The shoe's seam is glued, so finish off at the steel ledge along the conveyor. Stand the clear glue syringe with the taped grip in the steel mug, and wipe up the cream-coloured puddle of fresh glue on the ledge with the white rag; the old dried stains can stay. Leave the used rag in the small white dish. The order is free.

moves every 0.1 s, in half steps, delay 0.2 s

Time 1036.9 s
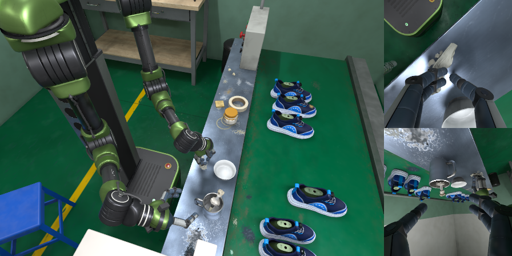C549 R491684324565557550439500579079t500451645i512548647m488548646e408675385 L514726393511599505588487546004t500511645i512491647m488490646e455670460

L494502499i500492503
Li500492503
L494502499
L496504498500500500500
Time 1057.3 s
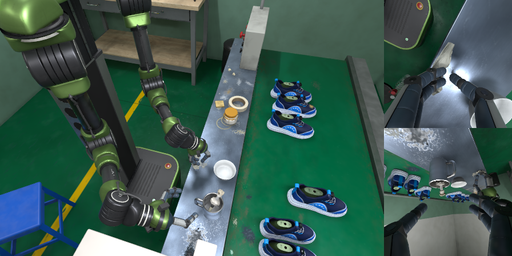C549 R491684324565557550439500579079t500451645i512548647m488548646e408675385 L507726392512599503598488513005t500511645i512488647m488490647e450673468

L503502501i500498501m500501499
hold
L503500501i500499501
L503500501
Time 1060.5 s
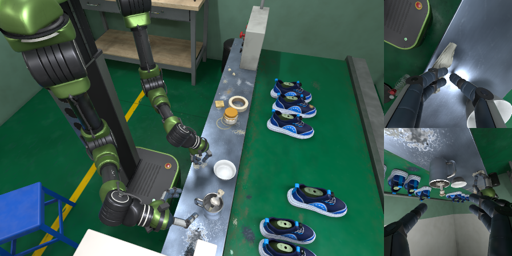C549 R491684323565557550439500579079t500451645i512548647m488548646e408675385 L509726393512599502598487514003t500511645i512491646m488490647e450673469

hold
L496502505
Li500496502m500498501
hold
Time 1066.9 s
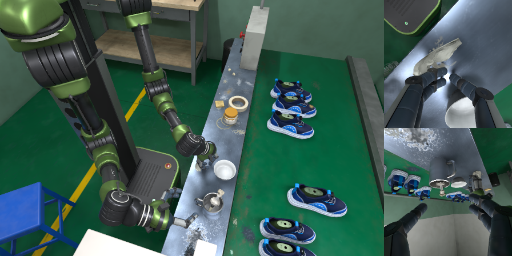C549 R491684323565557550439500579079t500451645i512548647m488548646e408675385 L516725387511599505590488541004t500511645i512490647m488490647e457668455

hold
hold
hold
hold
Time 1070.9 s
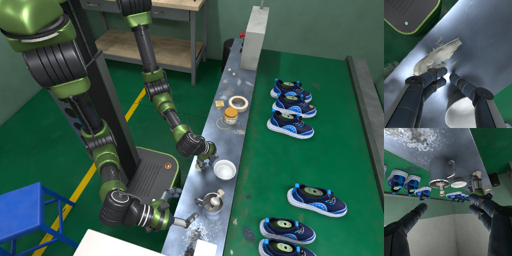C549 R491684323565557550439500579079t500451645i512548647m488548646e408675385 L516725387511599505590488541004t500511645i512490647m488490647e457668455

hold
hold
hold
hold
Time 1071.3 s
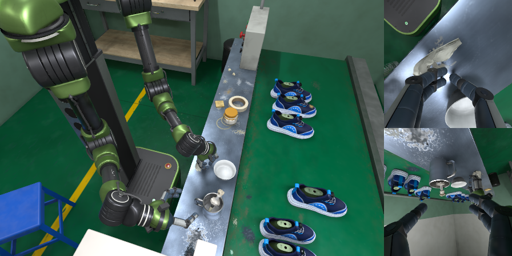C549 R491684323565557550439500579079t500451645i512548647m488548646e408675385 L516725387511599505590488541004t500511645i512490647m488490647e457668455

hold
hold
hold
hold
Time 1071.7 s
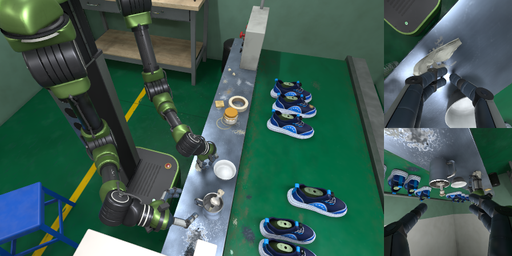C549 R491684323565557550439500579079t500451645i512548647m488548646e408675385 L516725387511599505590488541004t500511645i512490647m488490647e457668455

hold
hold
hold
hold
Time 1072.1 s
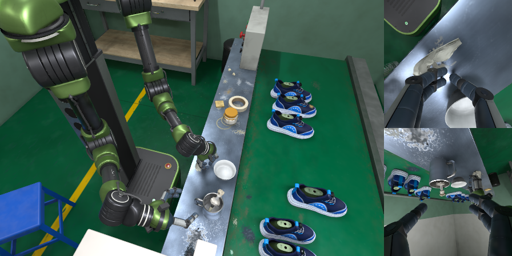C549 R491684323565557550439500579079t500451645i512548647m488548646e408675385 L516725387511599505590488541004t500511645i512490647m488490647e457668455

hold
hold
hold
hold
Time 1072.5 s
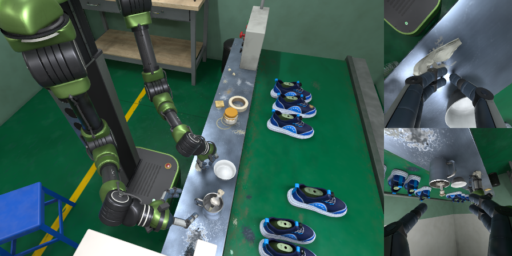C549 R491684323565557550439500579079t500451645i512548647m488548646e408675385 L516725387511599505590488541004t500511645i512490647m488490647e457668455

hold
hold
hold
hold
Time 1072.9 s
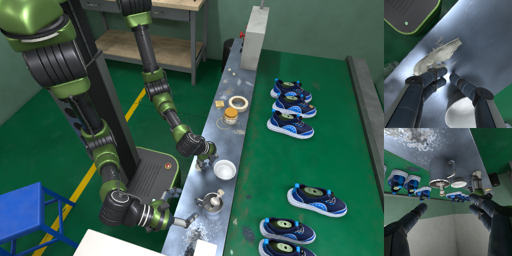C549 R491684323565557550439500579079t500451645i512548647m488548646e408675385 L516725387511599505590488541004t500511645i512490647m488490647e457668455

hold
hold
hold
hold
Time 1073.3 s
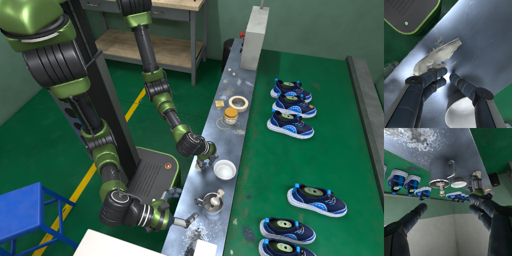C549 R491684323565557550439500579079t500451645i512548647m488548646e408675385 L516725387511599505590488541004t500511645i512490647m488490647e457668455

hold
hold
hold
hold
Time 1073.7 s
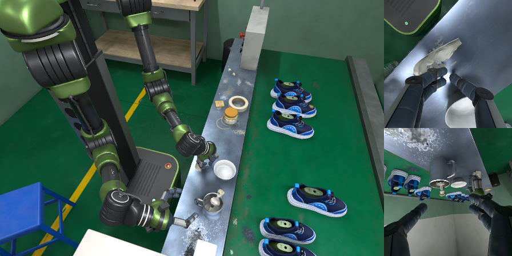C549 R491684323565557550439500579079t500451645i512548647m488548646e408675385 L516725387511599505590488541004t500511645i512490647m488490647e457668455

hold
hold
hold
hold
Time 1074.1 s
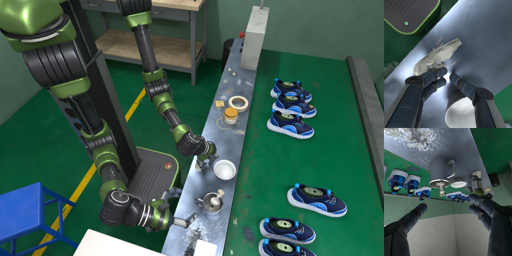C549 R491684324565557550439500579079t500451645i512548647m488548646e408675385 L516725387511599505590488541004t500511645i512490647m488490647e457668455

hold
hold
hold
hold
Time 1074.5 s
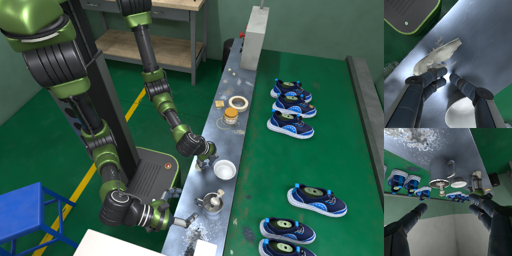C549 R491684323565557550439500579079t500451645i512548647m488548646e408675385 L516725387511599505590488541004t500511645i512490647m488490647e457668455

hold
hold
hold
hold
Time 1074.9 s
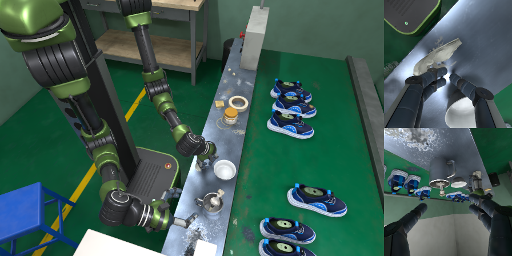C549 R491684323565557550439500579079t500451645i512548647m488548646e408675385 L516725387511599505590488541004t500511645i512490647m488490647e457668455

hold
hold
hold
hold
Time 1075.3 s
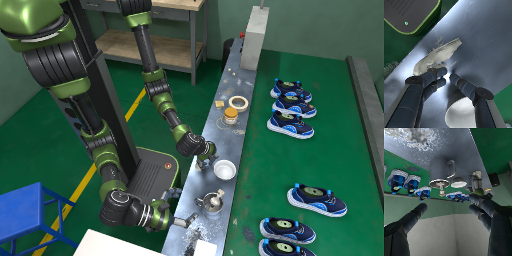C549 R491684323565557550439500579079t500451645i512548647m488548646e408675385 L516725387511599505590488541004t500511645i512490647m488490647e457668455

hold
hold
hold
hold
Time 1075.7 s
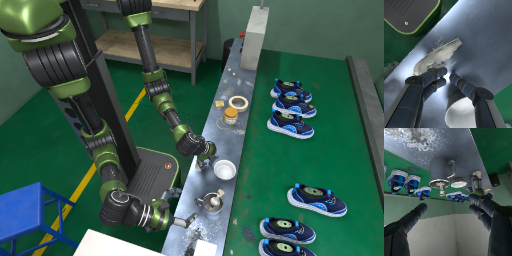C549 R491684323565557550439500579079t500451645i512548647m488548646e408675385 L516725387511599505590488541004t500511645i512490647m488490647e457668455

hold
hold
hold
hold
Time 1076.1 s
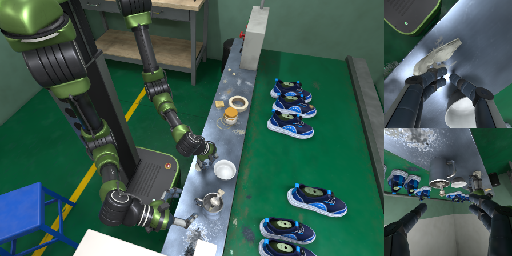C549 R491684323565557550439500579079t500451645i512548647m488548646e408675385 L516725387511599505590488541004t500511645i512490647m488490647e457668455

hold
hold
hold
hold
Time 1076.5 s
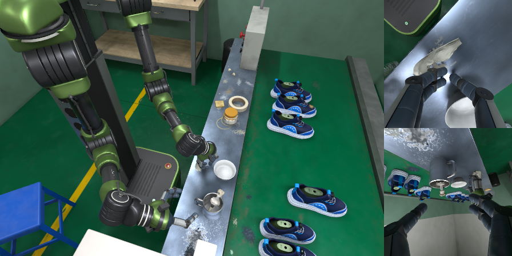C549 R491684323565557550439500579079t500451645i512548647m488548646e408675385 L516725387511599505590488541004t500511645i512490647m488490647e457668455

hold
hold
hold
hold
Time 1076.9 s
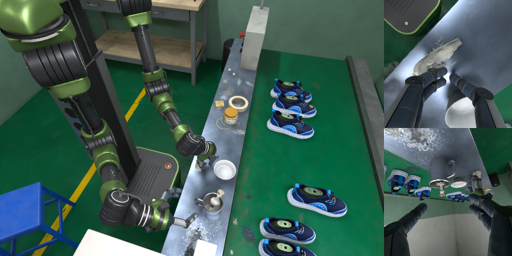C549 R491684324565557550439500579079t500451645i512548647m488548646e408675385 L516725387511599505590488541004t500511645i512490647m488490647e457668455

hold
hold
hold
hold
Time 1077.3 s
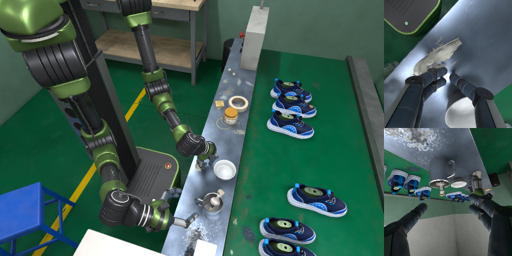C549 R491684323565557550439500579079t500451645i512548647m488548646e408675385 L516725387511599505590488541004t500511645i512490647m488490647e457668455

hold
hold
hold
hold
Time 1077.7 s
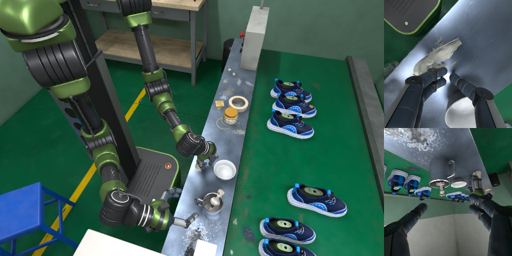C549 R491684323565557550439500579079t500451645i512548647m488548646e408675385 L516725387511599505590488541004t500511645i512490647m488490647e457668455

hold
hold
hold
hold
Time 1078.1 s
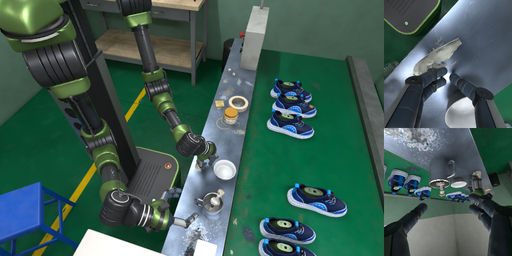C549 R491684323565557550439500579079t500451645i512548647m488548646e408675385 L516725387511599505590488541004t500511645i512490647m488490647e457668455

hold
hold
hold
hold
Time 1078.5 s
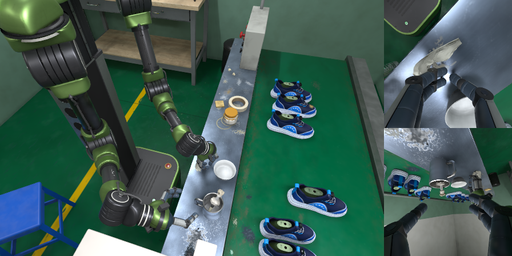C549 R491684324565557550439500579079t500451645i512548647m488548646e408675385 L516725387511599505590488541004t500511645i512490647m488490647e457668455

hold
hold
hold
hold
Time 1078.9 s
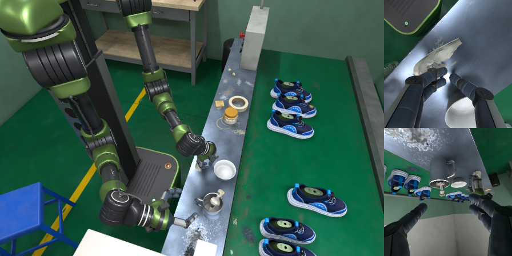C549 R491684323565557550439500579079t500451645i512548647m488548646e408675385 L516725387511599505590488541004t500511645i512490647m488490647e457668455

hold
hold
hold
hold
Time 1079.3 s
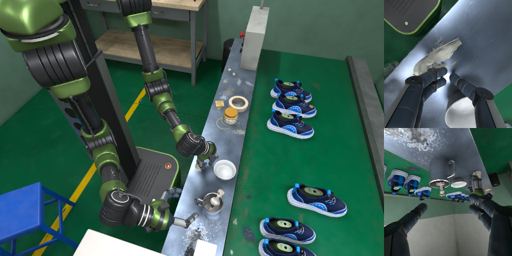C549 R491684324565557550439500579079t500451645i512548647m488548646e408675385 L516725387511599505590488541004t500511645i512490647m488490647e457668455

hold
hold
hold
hold
